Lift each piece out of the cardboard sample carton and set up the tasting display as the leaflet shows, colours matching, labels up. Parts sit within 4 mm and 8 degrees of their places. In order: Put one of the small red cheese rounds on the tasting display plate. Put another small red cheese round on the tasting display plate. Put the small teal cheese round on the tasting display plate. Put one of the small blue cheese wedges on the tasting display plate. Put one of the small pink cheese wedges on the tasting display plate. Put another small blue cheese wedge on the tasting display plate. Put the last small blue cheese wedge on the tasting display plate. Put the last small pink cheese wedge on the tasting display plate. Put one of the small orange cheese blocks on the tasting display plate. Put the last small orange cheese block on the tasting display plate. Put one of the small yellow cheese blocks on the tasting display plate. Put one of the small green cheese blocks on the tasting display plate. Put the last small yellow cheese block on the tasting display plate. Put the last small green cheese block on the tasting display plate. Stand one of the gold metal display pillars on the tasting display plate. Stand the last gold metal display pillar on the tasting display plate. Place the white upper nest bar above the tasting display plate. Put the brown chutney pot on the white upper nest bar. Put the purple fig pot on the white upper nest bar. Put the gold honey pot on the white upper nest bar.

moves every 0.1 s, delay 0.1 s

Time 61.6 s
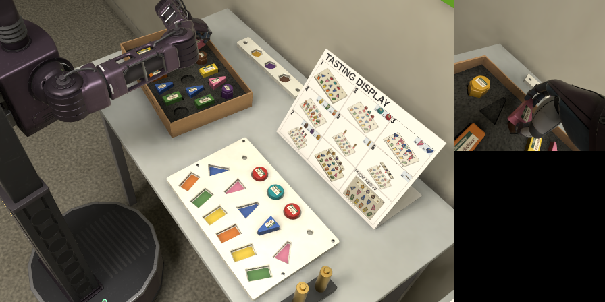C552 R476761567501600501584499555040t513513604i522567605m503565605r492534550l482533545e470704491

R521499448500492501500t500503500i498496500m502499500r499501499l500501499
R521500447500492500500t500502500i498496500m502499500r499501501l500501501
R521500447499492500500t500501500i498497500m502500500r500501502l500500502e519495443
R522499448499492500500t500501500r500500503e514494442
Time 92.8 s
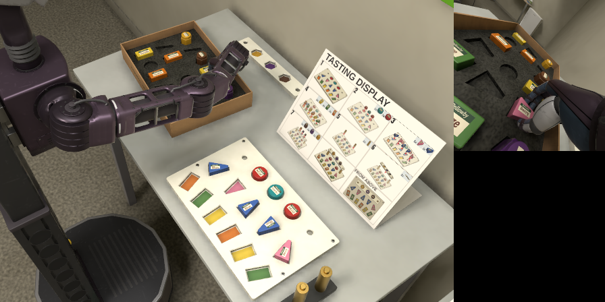C552 R492776538500600500451500587025t512520605i520558606m505556606r492534556l482533550e481717460

Rt502517495i499491497m500494497r500500497
R499498500l500500498
R499494500t502517495i499488497m500493497r500500498l500500498
R499483500r500500498
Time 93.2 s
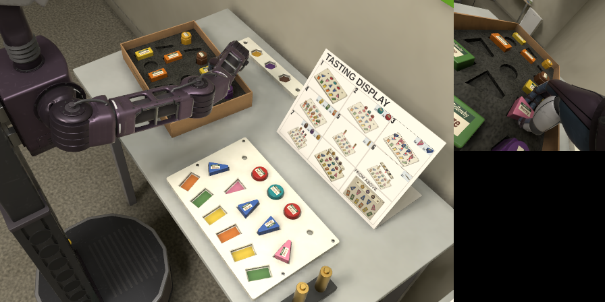C552 R492775538500600500451500587022t513522604i520558605m505555604r492534553l482533548e481717460

R499473499500501500500r500500498l501500498
R503469493500507500500i498489497r500500498
R506472485500513500500e518475472
R510479477500517500500r500500498l500500498
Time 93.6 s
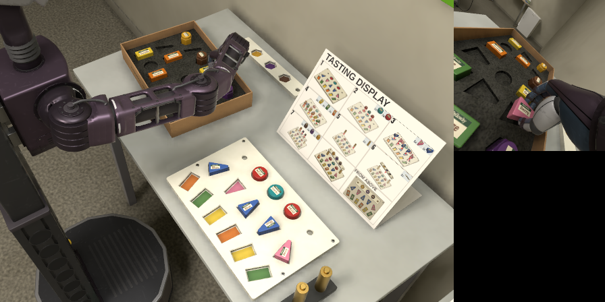C552 R493767537500600500455500589022t512522604i521558605m505555604r492533551l483533546e484712456

R512487473500518500500
R513493472500519500500
R514497471500520501500m499494498r500501498l500501499
R514499471500520501500
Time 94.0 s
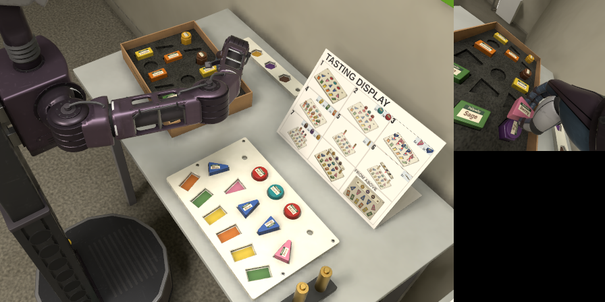C552 R498761527500600500479500598022t512522604i520558605m505555604r492533549l482533544e491703441

R514499471500519500500e505483471
R513499471500519500500
R513499471499520500500r499501499l500501499
R513499471499520500500
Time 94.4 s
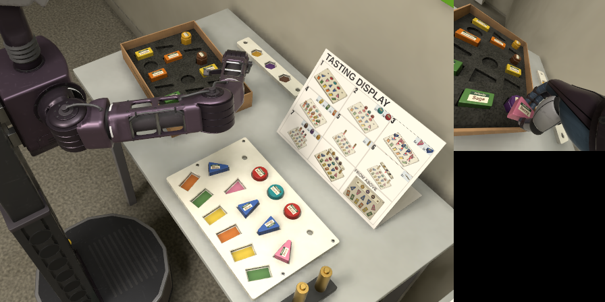C552 R505760513500600501510499600022t512522604i520558605m505555604r492534548l482534544e493695426

R514499471500520500500
R514499471500519500500
R514499471500519500500
R514500471499520500500
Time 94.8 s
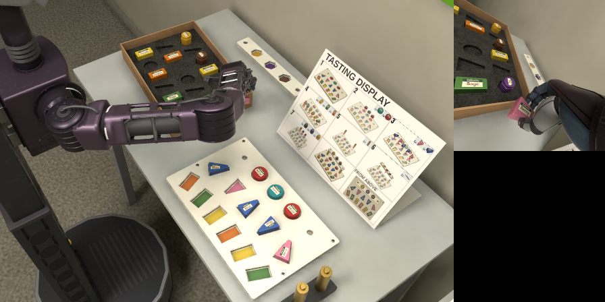C552 R511760502500600501534499594022t512522604i520558605m505555604r491535547l482535543e493693418

R513500472499520500500e498498479
R513499472500520500500e497498478
R514499472500519500500
R514499471500519500500
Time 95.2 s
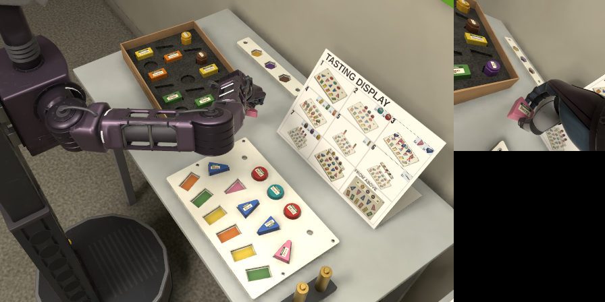C552 R517760490500600500559500581022t512522604i520558605m505555604r491535547l482535543e493692409

R514499470499520500500
R514500470499520500500
R514500472500519500500
R514499472500519499500
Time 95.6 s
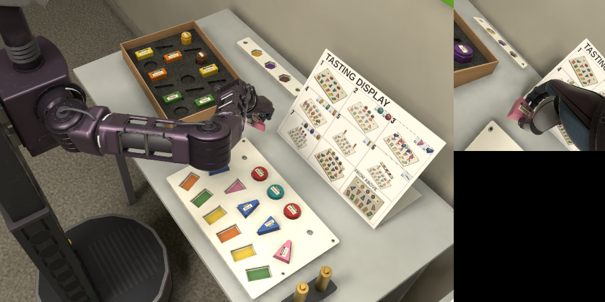C552 R524760477500600500581500559022t512522604i520558605m505555604r491535547l482535543e491694399

R514499471499520499500e496499487
R513499471499520500500e496498488
R514499471500520500500e496501488
R514499472500519500500e496502489
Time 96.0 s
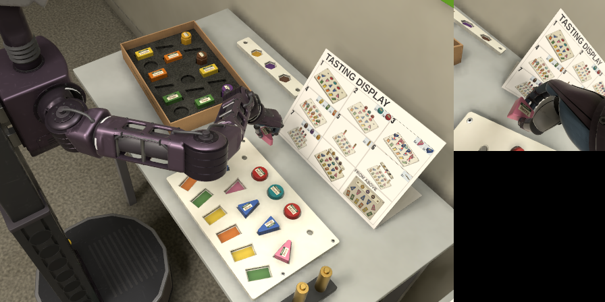C552 R529760466500600500593500537022t512522604i520558605m505555604r491535547l482535543e489694395

R514500471500519500500e496502489
R514499471499520500500e497501492
R514499471499520500500e497499493
R514499472499519500500
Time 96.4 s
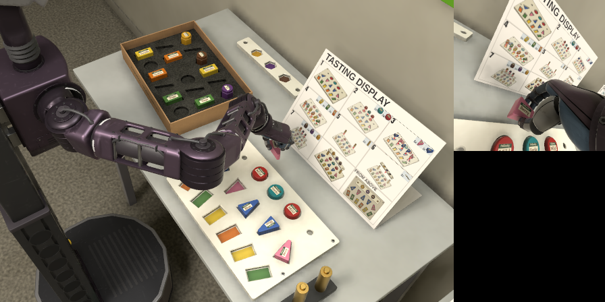C552 R536760454500600500600500510022t512522604i520558605m505555604r491535547l482535543e488695391

R514499472500519499500
R514499471500519499500
R514500470500520500500
R514499471499520500500m501495499r500501500
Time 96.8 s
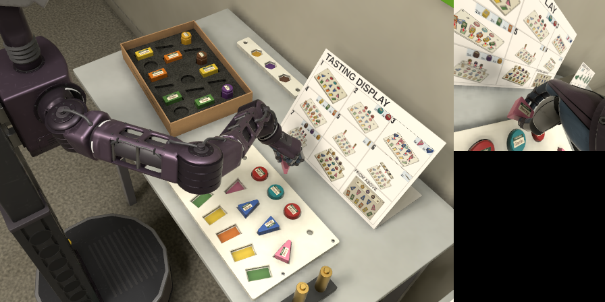C552 R542760442500600500598500482022t512522604i520558605m505555604r491535547l482535543e487696389

R514499472499519500500
R514499472500519500500
R514499471500520499500e501499502
R513500472499520499500
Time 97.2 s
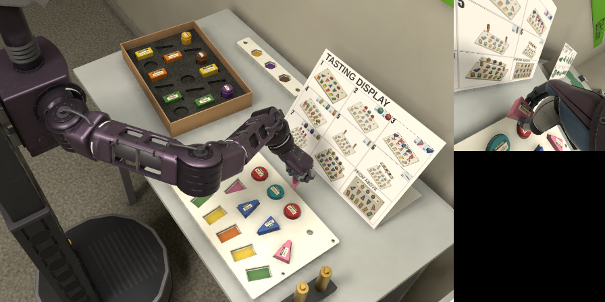C552 R549760428499600501588501452022t512522604i520558605m506555605r492536547l482535543e487696388

R514502472499519500500
R513506473500519500500
R512511475500519499500
R509517481499518499500
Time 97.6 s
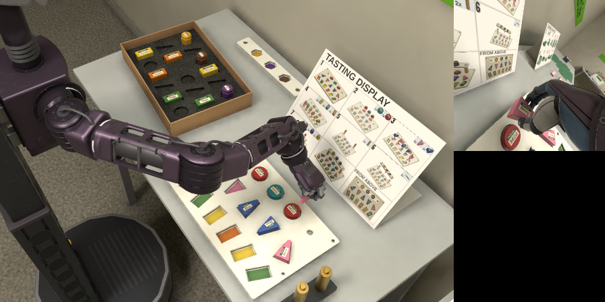C552 R554762418499600500573501432022t512522604i520558605m506555605r492536547l482535543e488697390

R505519488499516500500
R501513495500510500500
hold
hold
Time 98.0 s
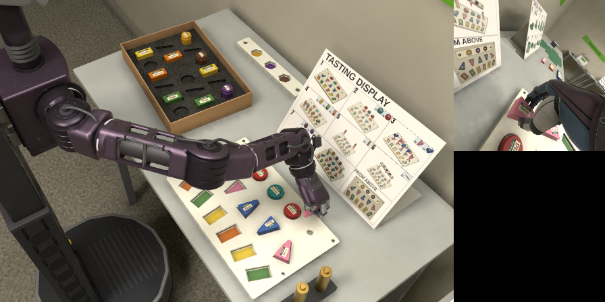C552 R557769412500600500557500418022t512522604i520558605m506555605r492536547l482535543e490701396

hold
hold
B500501500
B497506500
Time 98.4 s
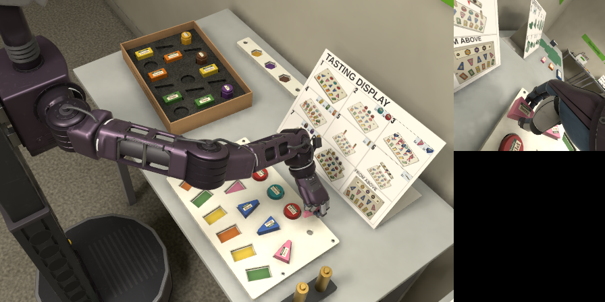C552 R557769412500600500557500418022t512522604i520558605m506555605r492536547l482535543e490701396

R499499501t504517495m499494498 B491517500
B484529500
B478540499
B473548499
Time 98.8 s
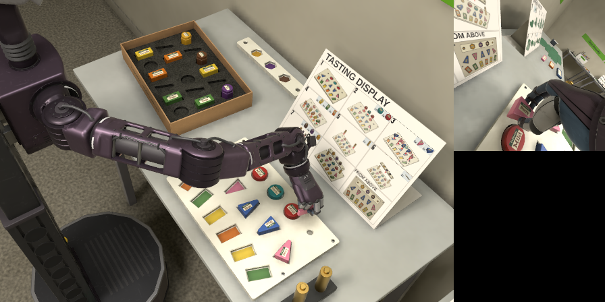C552 R552770415499600500557501418022t513522604i520558605m505555605r492536547l482535543e483701399

B470554499
B470556500
B471554500
B472551500
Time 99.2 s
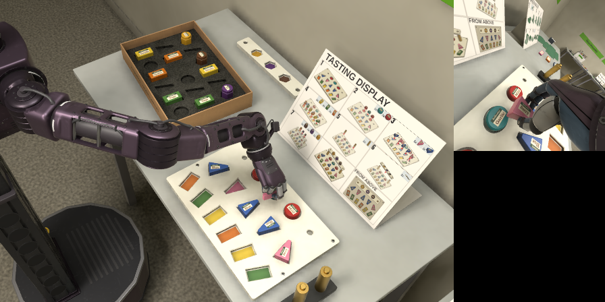C552 R526769428500600500557500418022t514522604i520558605m505554605r492536547l482535543e455701413

Rt501517495 B475544499
B481535499
B487523500
B494511500
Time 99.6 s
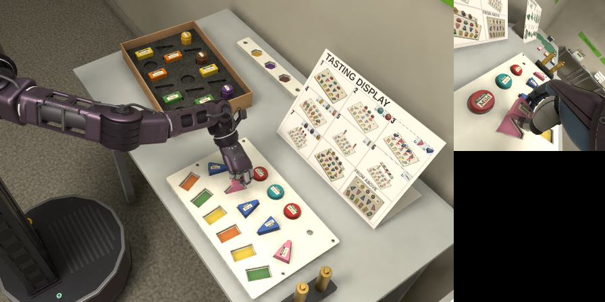C552 R509768436500600500557500418022t513522604i520558605m505555605r492536547l482535543e442702420

hold
hold
hold
hold
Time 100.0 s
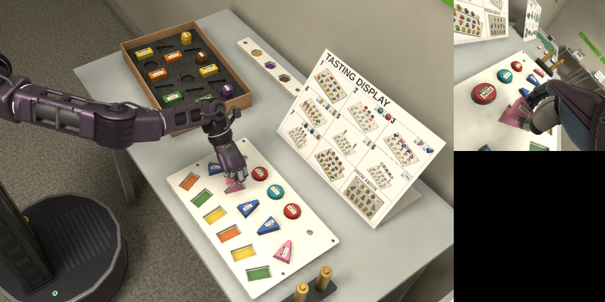C552 R507769437500600500557500418022t513522604i520558605m505555605r492536547l482535543e439702421

hold
hold
hold
R499506499
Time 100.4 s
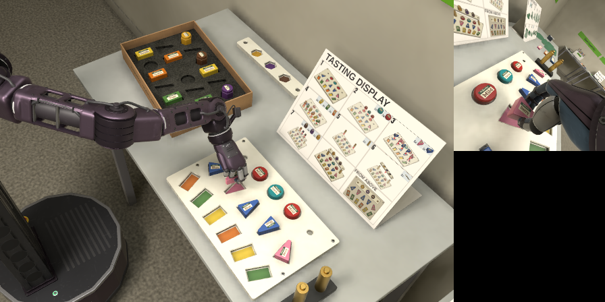C552 R507769437500600500557500418022t513522604i520558605m505555605r492536547l482535543e439701421

R499512499
R499513499
R498509500
R499506500500500499500
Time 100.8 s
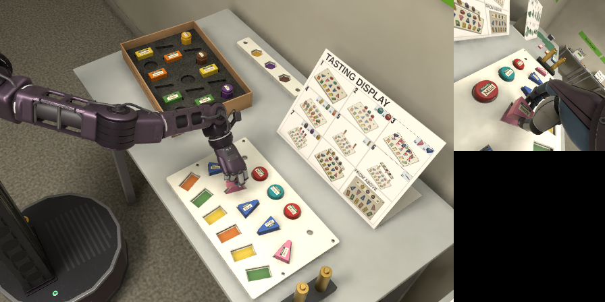C552 R507773437500600500557500418022t513522604i520558605m505555605r492536547l482535543e439703422

R499505500
hold
hold
hold
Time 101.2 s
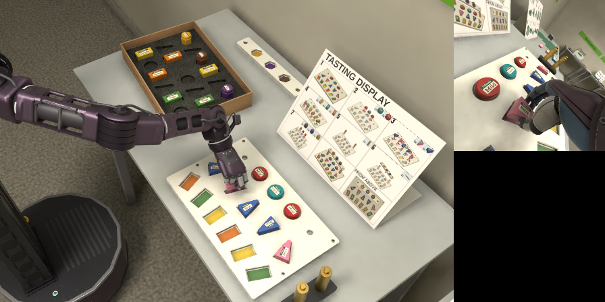C552 R507775437500600500557500418022t513522604i520558605m505555605r492536547l482535543e439705423

hold
R497503499499502501500
R497507499498503501500
R497510500
R498510500
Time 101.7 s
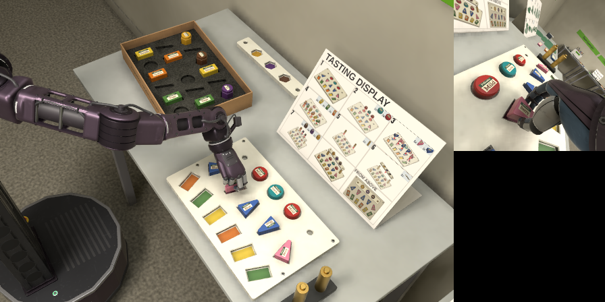C552 R506778436499600498554499416022t513522604i520558605m505555605r492536547l482535543e440706425

R499508499
R498505500
Rt500517495
R498500500500500500500
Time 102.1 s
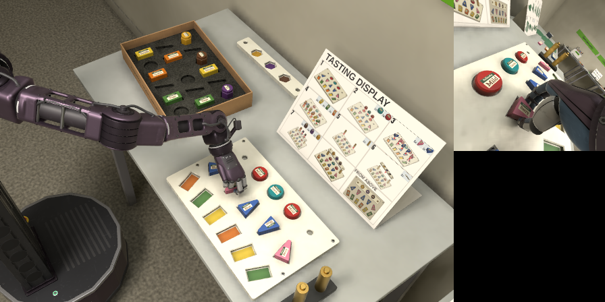C552 R506781436499600498554499416021t513522604i520558605m505555605r492536547l482535543e440708425

R499500500
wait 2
Rt500509498i499494499m500497499
R499499500t501500500i500499500m500499500
Rt500498500i500502500m500502500
R498497500t500496500i500504500m500504500
R498486501t500490500i500511500m500513500r500500501l500500501
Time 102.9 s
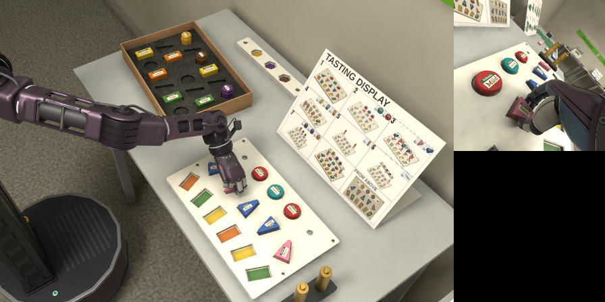C552 R506780436499600498554499416025t513520604i520559606m505556605r492536547l482535543e440708425

R498473503500499500500t500478500i500521500m500523500r500497503l501498502
R494461512500494500500m500522500r500498505l500499503e499479489
R489458524500488500500m500514500r500499503l501498504
R483468538500485500500r500500502l500499505
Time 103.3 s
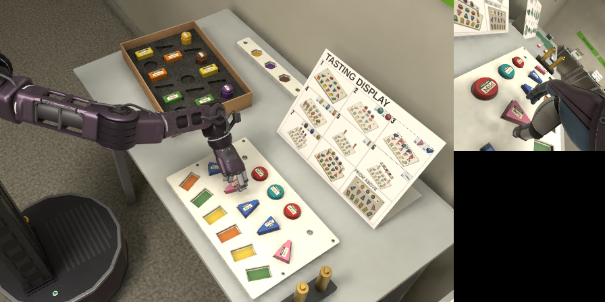C552 R505769439499600498559499419066t513500605i520579606m505578605r492533551l482534545e439700421

R480482549500483500500r500501503e501479508
R479493553500483500500l500500502e505479518
R478497555500483500500r500501503l500500501e505486520
R477499555500484501500r500500502e505494521
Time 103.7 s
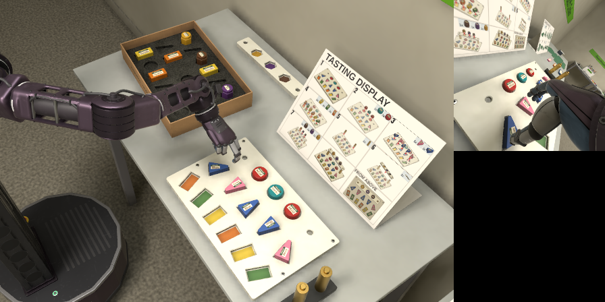C552 R498762456500600498574498433071t513497604i520581606m505581605r492534553l482533549e440694424

R477500555501483501500e505496523
R477500554501483501500r500499501
R477499554501483500500
R477499554501483500500e503495530
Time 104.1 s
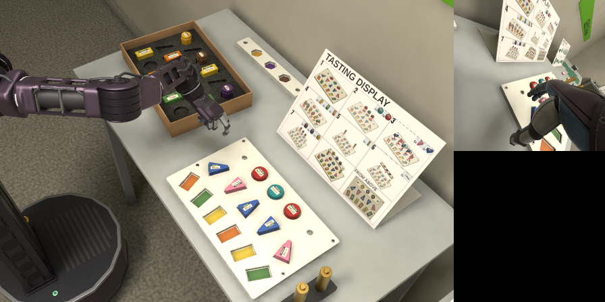C552 R489762478500600498588499453071t513497604i520581606m505581605r492534555l482533550e442692433

R477499555501483500500e501489534
R477499554500484500500e500492536
R477499554500484500500e499498535
R477500554500483500500e498502534
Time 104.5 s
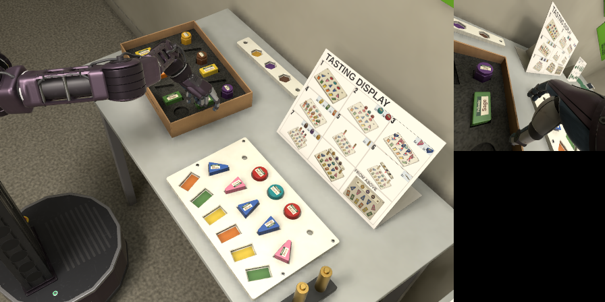C552 R480762501500600499597499475071t513497604i520581606m505581605r492534556l482533550e442689447

R477500554501483500500e496502535
R477499554501483500500
R477499554501483500500
R477499554500483500500
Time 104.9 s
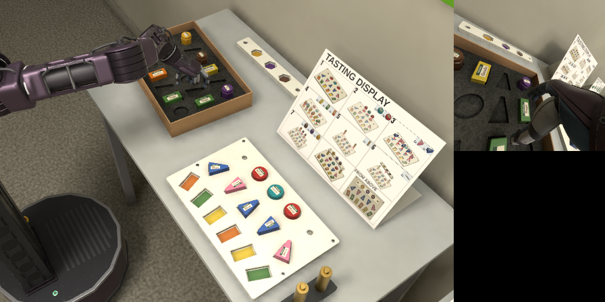C552 R471762523500600499600500499071t513497604i520581606m505581605r492534556l482533550e441690462

R477499554500483500500
R477500554501483500500
R477500554501483500500
R478501553501484500500
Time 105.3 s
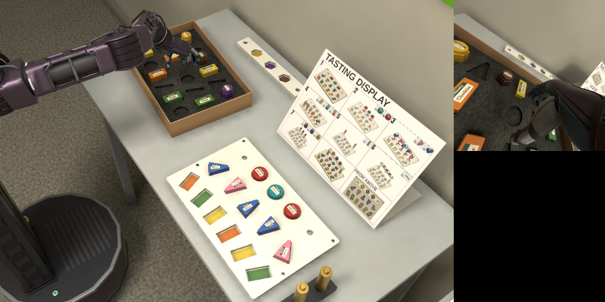C552 R462762546500600499597500523071t513497604i520581606m505581605r492534556l482533550e436693477

R479503550501484500500
R483508540501487500500e482511529
R488511527501490500500e487511521
R494511513
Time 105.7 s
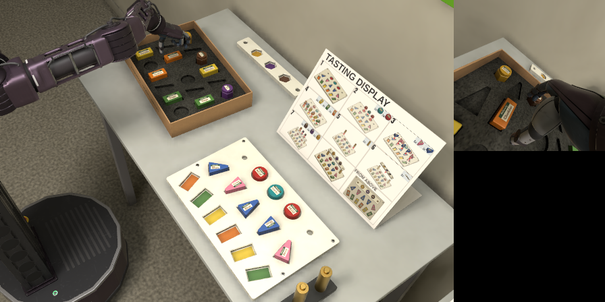C552 R454765567499600499589501545071t513497604i520581606m505581605r492534556l482533550e428699492

R498508504501498499500
R500504500
hold
R499500500500500500500
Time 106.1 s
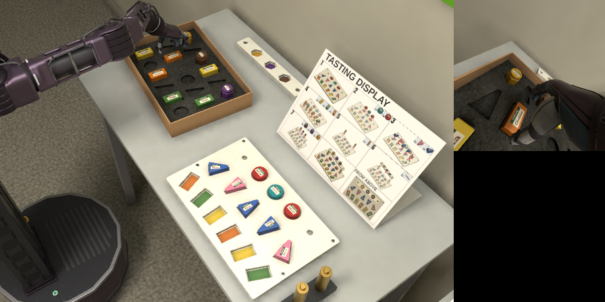C552 R453768569500600500588500548071t513497604i520581606m505581605r492534556l482533550e427701493

hold
hold
R499510499t500504501m500499500
R498520499t500510501i500496500m500496500r500500498l501500499
R498521499t500504501i500499500m500499500r500500499l501500500
